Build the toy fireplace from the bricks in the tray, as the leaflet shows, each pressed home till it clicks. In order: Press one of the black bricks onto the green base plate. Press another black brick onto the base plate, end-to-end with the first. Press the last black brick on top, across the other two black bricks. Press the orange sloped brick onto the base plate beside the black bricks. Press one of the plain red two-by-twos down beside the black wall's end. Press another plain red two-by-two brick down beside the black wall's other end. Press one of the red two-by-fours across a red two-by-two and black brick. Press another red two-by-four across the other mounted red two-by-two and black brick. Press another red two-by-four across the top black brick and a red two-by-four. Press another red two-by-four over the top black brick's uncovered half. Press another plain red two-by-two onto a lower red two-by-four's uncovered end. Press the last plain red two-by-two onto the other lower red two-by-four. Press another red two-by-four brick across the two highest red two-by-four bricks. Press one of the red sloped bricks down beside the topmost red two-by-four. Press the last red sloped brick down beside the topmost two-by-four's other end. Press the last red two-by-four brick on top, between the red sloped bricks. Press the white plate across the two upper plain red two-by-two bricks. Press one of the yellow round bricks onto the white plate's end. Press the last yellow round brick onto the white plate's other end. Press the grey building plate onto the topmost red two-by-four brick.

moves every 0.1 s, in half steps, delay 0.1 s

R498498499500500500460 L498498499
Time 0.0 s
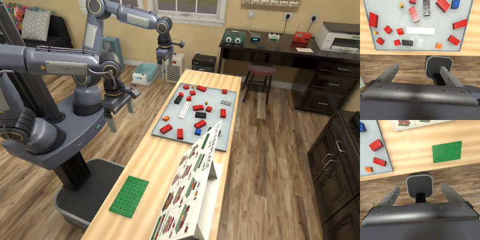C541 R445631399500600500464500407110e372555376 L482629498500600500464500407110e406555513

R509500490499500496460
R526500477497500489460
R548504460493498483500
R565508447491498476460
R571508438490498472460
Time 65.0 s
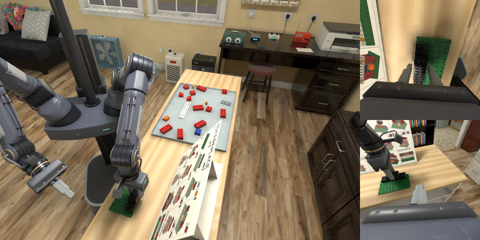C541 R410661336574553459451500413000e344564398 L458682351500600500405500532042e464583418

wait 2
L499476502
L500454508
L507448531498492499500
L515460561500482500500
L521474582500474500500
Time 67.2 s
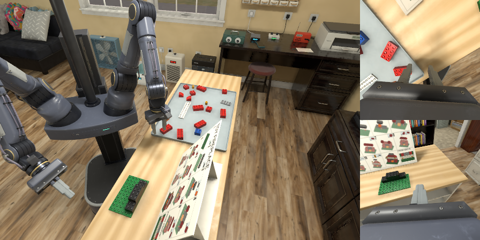C541 R410661336574553459452500413000e344565398 L476672430500600500416500446042e462552477

L511496600501468498500
L512498598502470499500
L511498600502470501500
L510502595500470500500
L507516573500476500500
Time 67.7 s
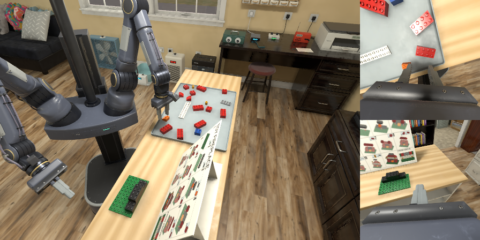C541 R410661336574553459452500413000e344565398 L479672457500600500436500423042e451550495

L504530549502484501500
L501534525
L499528510
L499516504501500498500
hold
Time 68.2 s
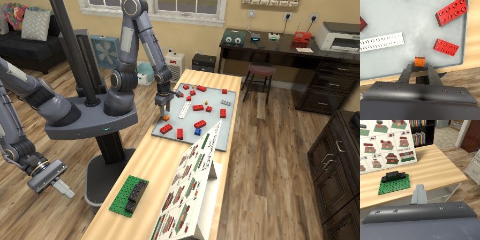C541 R410661336574553459451500413000e344565398 L480679469499600500446499416042e453550492

hold
hold
L500508500
L500518500
L499526502
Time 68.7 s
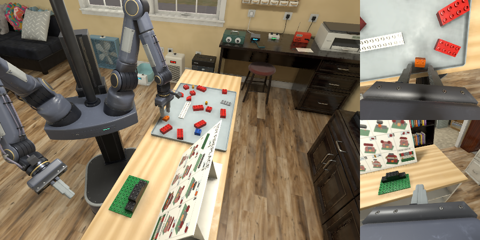C541 R410661336574553459451500413000e344565398 L480680469500600500446500416042e455551490

L498528501
L498522501
L499516502
hold
hold
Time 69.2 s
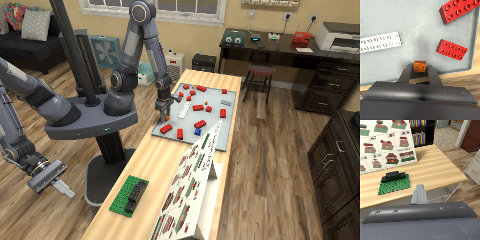C541 R410661336574553459451500413000e344565398 L480687469500600500446500416042e462553482

hold
hold
L498500501500500500460
L498500501500500500460
L499498502500500500460
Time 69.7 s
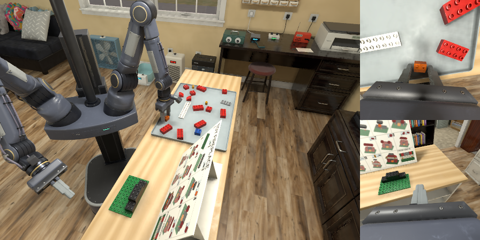C541 R410661336574553459451500413000e344565398 L480687469500600500446500416042e463553481

L499498502500500500461
hold
hold
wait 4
L500476500
L501452498
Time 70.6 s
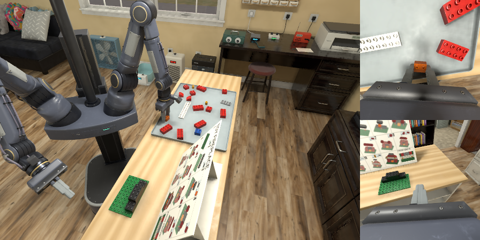C541 R410661336574553459451500413000e344565398 L480686469500600500446500416030e463553481

L497434489500498500500
L494426473
L485450445500496500500
L479480420500494500500
L477494405500494500500
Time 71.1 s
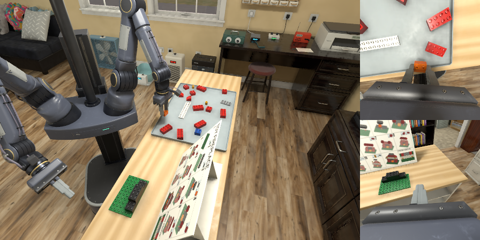C541 R410660336574553459451500413000e344565398 L479671460500600500448501414030e449550498

L479496404498496501500
L477496405498496501500
L476496407498494501500
L474498406498494499500
L474500408500494500500
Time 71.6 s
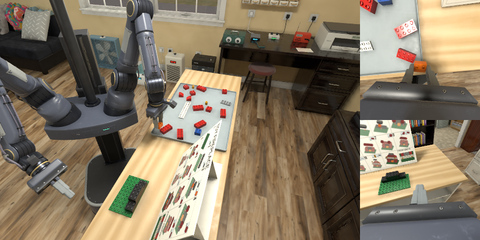C541 R410661336574553459451500413000e344565398 L473670434500600500453500412030e459551484

L471500410499494502500
L470500407498494501500
L469500409498494499500
L471498411498496499500
L471496410498496499500
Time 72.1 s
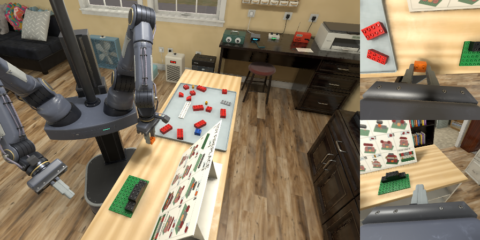C541 R410661336574553459451500413000e344565398 L466671409500600500458500409030e463555464

L473496412500494500500
L469496409500494500500
L469498409498494499500
L471498411498494499500
L471498410
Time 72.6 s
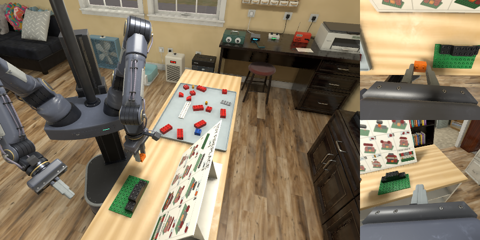C541 R410661336574553459451500413000e344564398 L458670383500600500463501407030e461560445

L471498410498496499500
L471502411498494501500e486542435
L470512413499494502500e488548431
L477528426500496500500e485550435
L487544454498498499500
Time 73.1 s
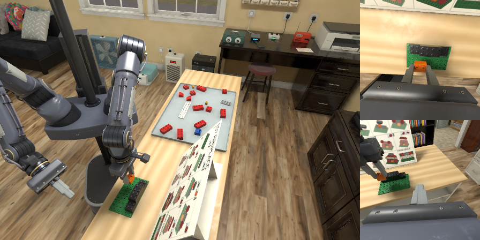C541 R410660336574553459451500413000e344564398 L451672359500600501467501405030e457570427

L497556482
L502546499
L501530502
L501514504
L501504504
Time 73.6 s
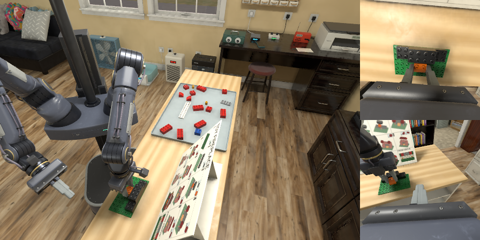C541 R410661336574553459451500413000e344564398 L450684354500600500468500405030e456579418

hold
hold
L502502499
L504504495
L503504497
L500504500
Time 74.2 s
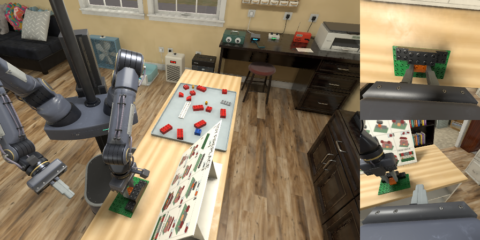C541 R410661336574553459451500413000e344564398 L450685354500600500468500405030e456579417

hold
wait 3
L499500502
hold
L499502502
L499504502
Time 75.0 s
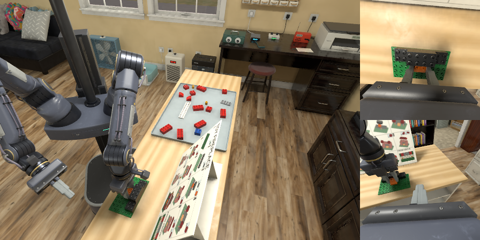C541 R410661336574553459451500413000e344564398 L450686354500600500468500405030e456580417

L499504502
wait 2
L499506502
L499508502
L499510502
L499514502
L499516502
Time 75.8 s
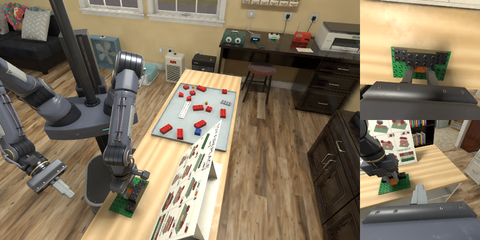C541 R410661336574553459451500413000e344564398 L450686354500600500468500405030e456581417

L498514501
L499516502
L499518502
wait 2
L499520502
L499522502
L499524502
L499526502
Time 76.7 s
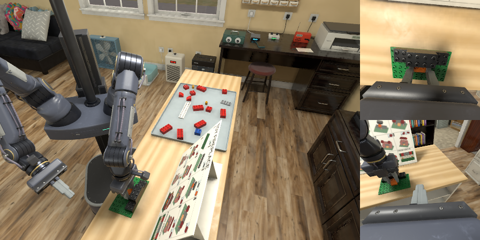C541 R410661336574553459451500413000e344565398 L450687354500600500468500405030e456581416

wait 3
L499518504
L499512504
L499506504
L499502504
L497498503
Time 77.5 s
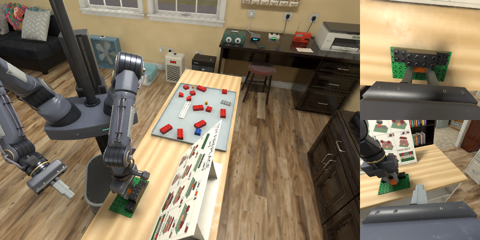C541 R410661336574553459451500413000e344565398 L450687354500600500468500405030e456581416

L497494503
hold
hold
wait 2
L500500500
hold
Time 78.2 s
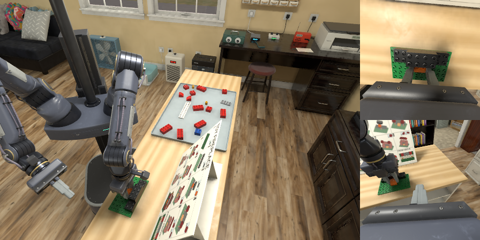C541 R410660336574553459451500413000e344564398 L450687354500600500468500405030e456580417

L501500502
hold
hold
L498498501500500500514
L498498501500500500512
hold
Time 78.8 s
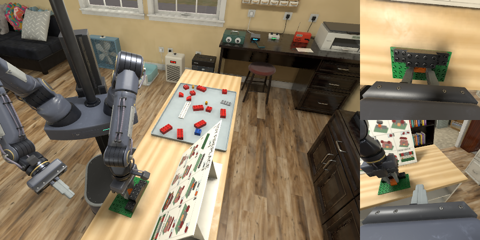C541 R410661336574553459451500413000e344564398 L450687354500600500468500405030e456581416

hold
hold
hold
hold
hold
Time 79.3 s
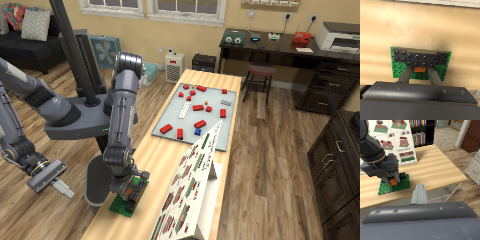C541 R410661336574553459451500413000e344564398 L450687354500600500468500405042e456581416

hold
L499476502
L501450504
L509432517
L522432536
L538454560
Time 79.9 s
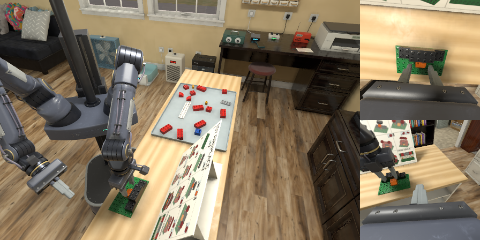C541 R410661336574553459451500413000e344564398 L451678355500600500468500405042e456576421

L551482580500502500500
L557498587
L558498585500502500500e536476561
L556498582500504500500
L556500584
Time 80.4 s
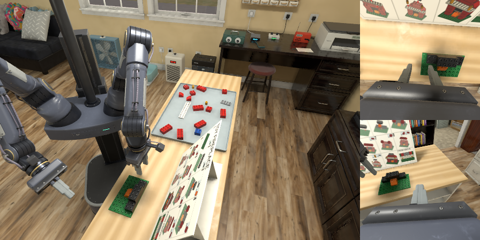C541 R410661336574553459452500413000e344564398 L464672375500600499466499406042e463565438

L556500584502502499500
L556500584
L556498589500502500500
L553498587500502500500
L553498587500502500500
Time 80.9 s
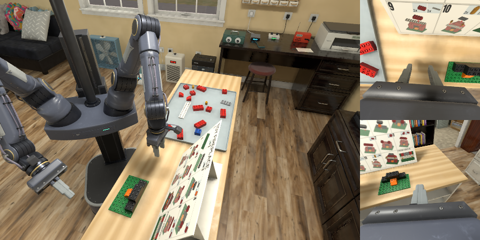C541 R410661336574553459452500413000e344565398 L480672398500600499464499407042e468560455

L553500587500504500500
L554498590
L555498588
L556498584502502499500
L558498585
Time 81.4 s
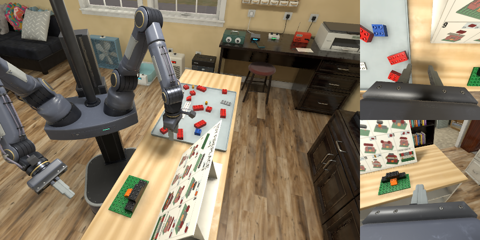C541 R410661336574553459452500413000e344565398 L495672421500600499462499408042e469557470

L556498582500502500500
L558500583500502500500
L559500581500504500500
L559498581
L560496583501502498500
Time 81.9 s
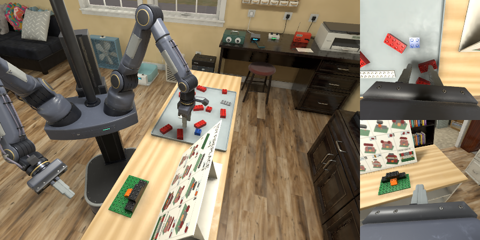C541 R410661336574553459452500413000e344565398 L511672444500600500460499409042e469556477

L559498581501502498500
L561498581
L561498581500504500500
L560498583
L561496586
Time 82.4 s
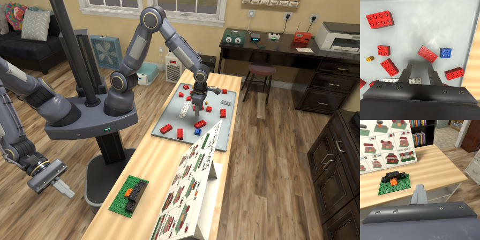C541 R410661336574553459452500413000e344565398 L528672466500600499458499409042e473559480

L556496582501502498500
L555502580501504498500
L542516561
L526530539
L513534521
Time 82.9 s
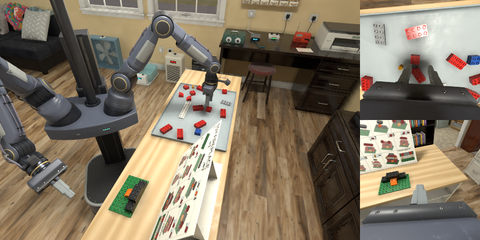C541 R410661336574553459452500413000e344565398 L543673487500600499455499411042e483565482

L502528507
L498516501
hold
hold
hold
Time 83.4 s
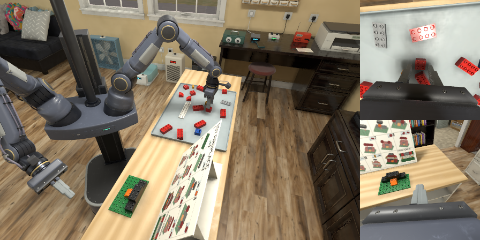C541 R410661336574553459451500413000e344565398 L545680489500600500455500410042e487569482

hold
hold
hold
L496498499
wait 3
L497506503
L497516503
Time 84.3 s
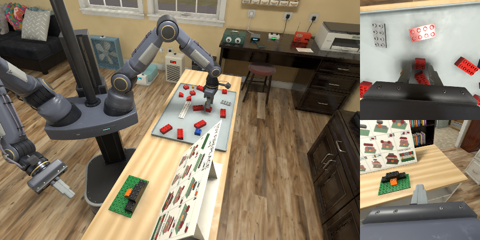C541 R410661336574553459451500413000e344565398 L545680489500600500455500410042e487569482

L497524503
L497528503
L498522501
L498514501
hold
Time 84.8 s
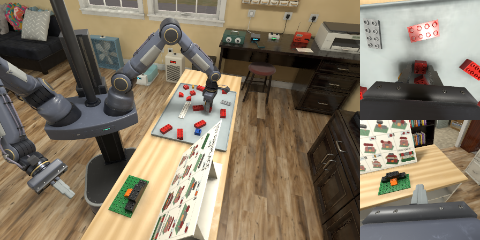C541 R410661336574553459451500413000e344565398 L545686489500600500455500410042e490572482

hold
hold
L498498501500500500460
L498498501500500500460
L499498502500500500460
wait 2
L498498501500500500467
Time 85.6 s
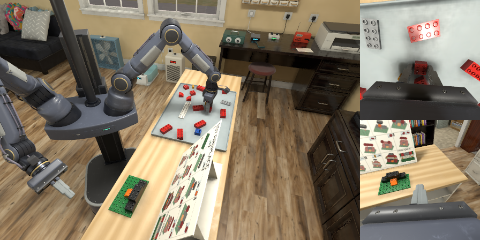C541 R410661336574553459451500413000e344565398 L545687490500600500456500410033e490572482

hold
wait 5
L496476499
L495450496
L487430488
L479428475
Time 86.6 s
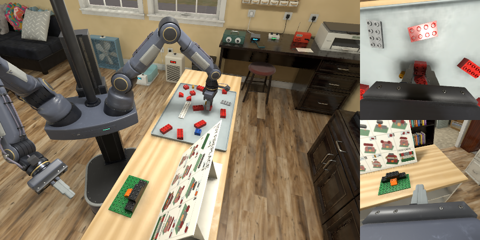C541 R410661336574553459451500413000e344565398 L544682489500600500455500410030e487570482

L463454451
L446482429500498500500
L441494421500496500500
L439496420
L442496422500498500500
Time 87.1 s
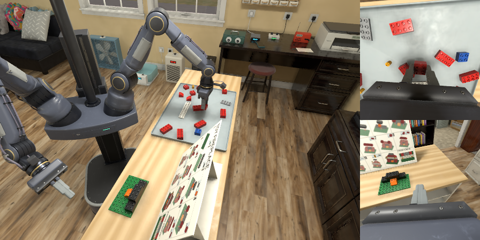C541 R410661336574553459451500413000e344565398 L534672474500600500457500410030e476560480

L443496420
L439496419499498502500
L440496423499496502500
L442496424
L440498423498498499500
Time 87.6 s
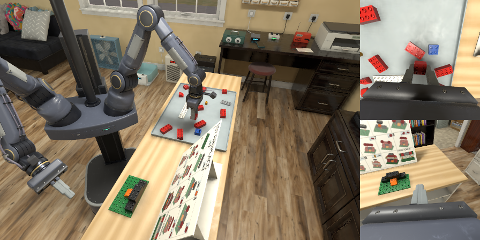C541 R410661336574553459451500413000e344565398 L518671452500600500459500409030e470556478

L439496425498498499500
L439494425500498500500
L440494423500498500500e503502482
L441496421500496500500
L440496423
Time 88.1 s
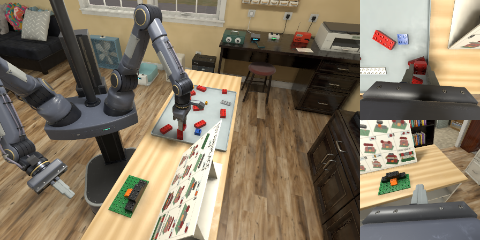C541 R410661336574553459451500413000e344565398 L502671431501600500461501408030e468556474

L436498422498498501500
L439498425498498501500
L440496423500498500500
L441496421500498500500
L440500423
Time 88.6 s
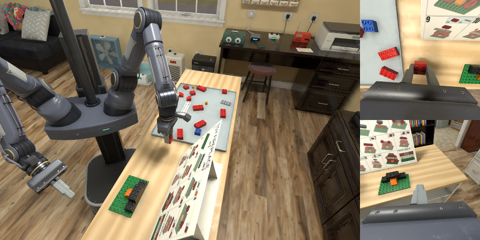C541 R410661336574553459451500413000e344565398 L486670409500600500463500407030e468557463

L439502425498496499500
L439502425
L439500425500498500500
L439500425499498502500
L439498425
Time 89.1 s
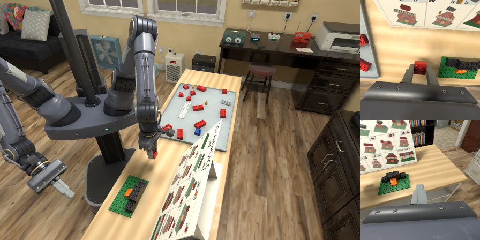C541 R410661336574553459451500413000e344564398 L470671388501600501465501406030e465561447

L437498424498498499500
L443510428498496499500
L447526435
L466544460
L488556486e504534461
